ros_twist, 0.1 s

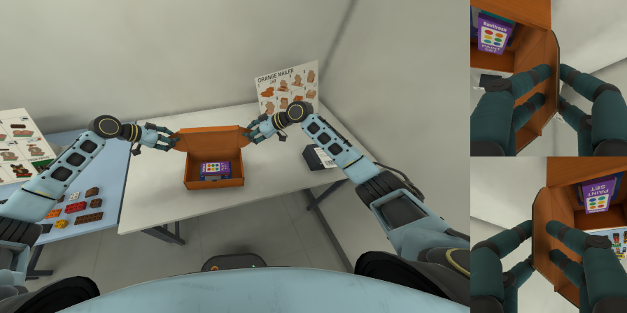R 578 -93 181, 27 65 -71, -93 36 -2, 7, tips 19 -19 132, 19 5 131, -19 8 131, -19 -10 132. L 570 213 181, 37 -61 -70, 87 50 2, 2, tips 19 13 131, 19 -5 131, -19 -11 131, -19 6 131. Base. Head -4 54. Camera 129 -4 654, 59 -4 -81, -7 -100 0

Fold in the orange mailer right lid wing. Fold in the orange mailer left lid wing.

right_twist: {linear: {x: -0.038, y: 0.025, z: 0.003}, angular: {x: 0.02, y: 0.03, z: -1.08}}
right_gripper: {position: 0.000}
right_thumb: {thumb_x: 0.000, thumb_y: 0.095, thumb_z: -0.039}
right_index: {index_x: 0.000, index_y: -0.132, index_z: -0.079}
right_middle: {middle_x: 0.000, middle_y: -0.135, middle_z: -0.076}
right_ring: {ring_x: 0.000, ring_y: 0.130, ring_z: -0.079}
left_twist: {linear: {x: -0.029, y: -0.039, z: 0.003}, angular: {x: -0.06, y: 0.06, z: 0.96}}
left_gripper: {position: 0.000}
left_thumb: {thumb_x: 0.000, thumb_y: -0.083, thumb_z: -0.062}
left_index: {index_x: 0.000, index_y: 0.108, index_z: -0.102}
left_middle: {middle_x: 0.000, middle_y: 0.116, middle_z: -0.110}
left_ring: {ring_x: 0.000, ring_y: -0.110, ring_z: -0.091}
cmd_vel: {linear: {x: 0.000, y: 0.000}, angular: {z: 0.00}}
head: {pan: 0.00, tilt: 0.00}
